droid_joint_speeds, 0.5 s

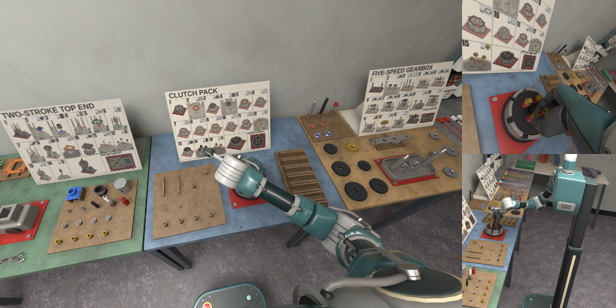R joints 22 28 -47 112 -3 -109 93, 469 -141 903, 1 0 -100, 63 -78 1, 1, tips 15 35 124, 17 57 125, 7 45 62, -10 43 56, -22 42 51. Torso joints 814. Base. Head -11 53. Camera 126 -17 1527, 59 -11 -80, -19 -98 0

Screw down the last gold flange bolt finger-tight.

[0.00, 0.05, -0.01, 0.03, 0.04, 0.05, -0.04, 1.00, -0.007, -0.016, 0.006, -0.003, 0.015, 0.007, 0.000, 0.000, 0.000, 0.000, 0.000, 0.000, 0.000, 0.000, 0.000, -0.001, 0.000, 0.000, 0.000, 0.00, 0.00]
